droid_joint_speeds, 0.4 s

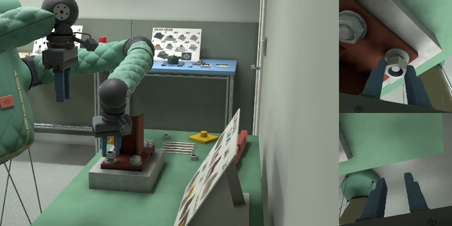R joints 125 71 -99 103 -73 111 26, 658 -520 335, 0 0 -100, 14 -99 0, 28. L joints 104 -3 -99 82 -67 98 29, 671 -260 106, -18 25 -95, -80 -60 -1, 30. Torso joints 552. Camera 1267 -1612 602, -28 93 -24, 96 29 2

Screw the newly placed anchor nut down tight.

[0.00, 0.00, 0.00, 0.00, 0.00, 0.00, 0.00, 0.75, 0.01, -0.02, 0.01, 0.07, -0.20, 0.05, -0.67, 0.77, 0.000]
